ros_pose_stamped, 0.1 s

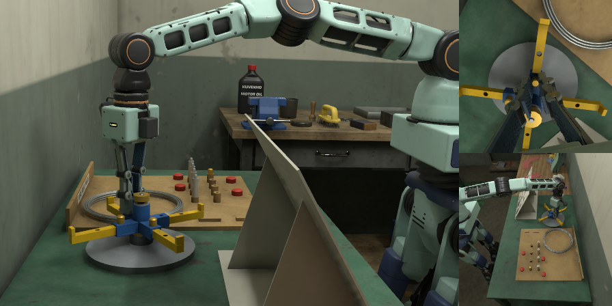R 705 144 938, 1 0 -100, -59 -81 -1, 13. Base. Camera 640 1147 1249, -11 -97 -21, -99 11 4
pose: {position: {x: 0.7052, y: 0.1444, z: 0.9380}, orientation: {x: -0.950, y: 0.311, z: -0.002, w: 0.002}}
gripper: {position: 0.0126}
base: {forward: 0.0000, left: 0.0000, turn_left: 0.000}

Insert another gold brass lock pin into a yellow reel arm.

pose: {position: {x: 0.7050, y: 0.1449, z: 0.9366}, orientation: {x: -0.950, y: 0.311, z: 0.000, w: 0.001}}
gripper: {position: 0.0078}
base: {forward: -0.0001, left: -0.0001, turn_left: 0.000}
